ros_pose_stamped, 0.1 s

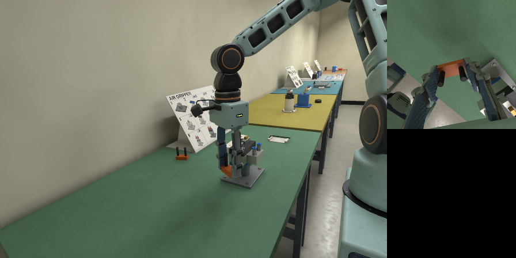R 360 25 124, 1 1 -100, 88 -47 0, 51. Base. Camera 115 488 400, 58 -76 -30, -80 -59 -8
pose: {position: {x: 0.3603, y: 0.0245, z: 0.1239}, orientation: {x: -0.858, y: -0.513, z: -0.005, w: 0.003}}
gripper: {position: 0.0508}
base: {forward: 0.0000, left: 0.0000, turn_left: 0.000}

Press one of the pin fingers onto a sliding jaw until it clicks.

pose: {position: {x: 0.3741, y: -0.0263, z: 0.1570}, orientation: {x: -0.810, y: -0.586, z: -0.001, w: 0.000}}
gripper: {position: 0.0415}
base: {forward: 0.0001, left: 0.0000, turn_left: 0.000}
